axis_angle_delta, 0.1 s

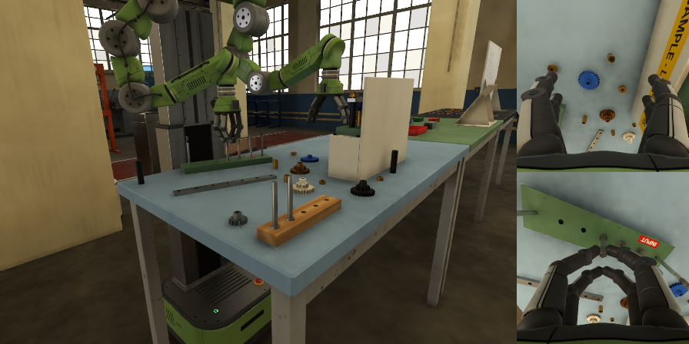R 188 -40 962, 1 -1 -100, -1 100 -1, 5, tips 19 -10 146, 18 11 147, -18 5 146, -18 -7 146. L 406 260 1009, 0 0 -100, 100 0 0, 126, tips 18 74 147, 18 -74 147, -18 -74 147, -18 74 147. Base. Camera 965 -683 1118, -68 68 -27, 72 70 -3

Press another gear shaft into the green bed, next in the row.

right position: 0.0 0.0 0.3; rotation: 1.00 -0.05 0.05 0.2; gripper: 0.0; thumb: 0.0 0.5 -0.2; index: 0.0 -0.7 -0.3; middle: 0.0 -0.5 -0.2; ring: 0.0 0.5 -0.2
